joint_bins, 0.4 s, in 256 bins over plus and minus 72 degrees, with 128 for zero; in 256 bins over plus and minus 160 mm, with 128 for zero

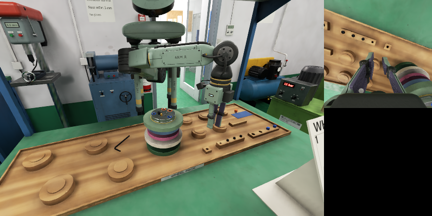R joints 26 111 -84 89 111 -96 29, 722 196 117, 0 -1 -100, 59 -81 0, 22. Torso joints 615. Base. Camera 1175 -23 418, -89 6 -45, 7 100 -1

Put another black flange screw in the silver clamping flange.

113 122 120 120 122 133 133 47 129 128 128 128
